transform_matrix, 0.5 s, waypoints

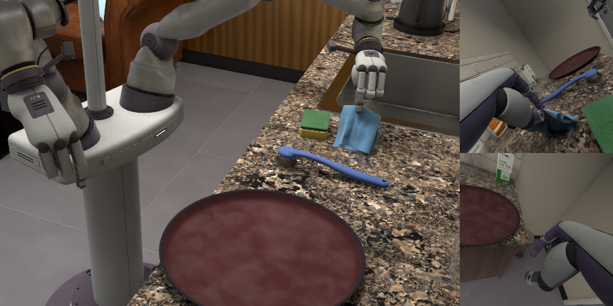R 480 -516 162, 3 13 -99, 93 -36 -2, 11, tips 16 28 137, 25 74 138, 6 36 98, -11 31 88. L 681 166 85, 26 -47 -85, -45 71 -53, 0, tips 18 -41 137, 23 -58 138, 5 -35 95, -11 -31 87. Camera 1149 -1034 694, -49 71 -51, 81 59 4
right matrix: 0.361 0.932 0.028 0.480 0.923 -0.361 0.130 -0.516 0.131 -0.021 -0.991 0.162; gripper: 0.011; thumb: 0.016 0.028 0.137; index: 0.025 0.074 0.138; middle: 0.006 0.036 0.098; ring: -0.011 0.031 0.088
left matrix: -0.854 -0.453 0.256 0.681 -0.520 0.714 -0.469 0.166 0.030 -0.533 -0.846 0.085; gripper: 0.000; thumb: 0.018 -0.041 0.137; index: 0.023 -0.058 0.138; middle: 0.005 -0.035 0.095; ring: -0.011 -0.031 0.087

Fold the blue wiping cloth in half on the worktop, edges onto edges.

right matrix: 0.361 0.932 0.028 0.480 0.924 -0.361 0.129 -0.516 0.130 -0.021 -0.991 0.162; index: 0.024 0.075 0.138; middle: 0.005 0.036 0.098
left matrix: -0.857 -0.455 0.242 0.663 -0.514 0.731 -0.448 0.213 0.027 -0.508 -0.861 0.041; thumb: 0.017 -0.043 0.137; index: 0.023 -0.056 0.138; middle: 0.005 -0.035 0.096
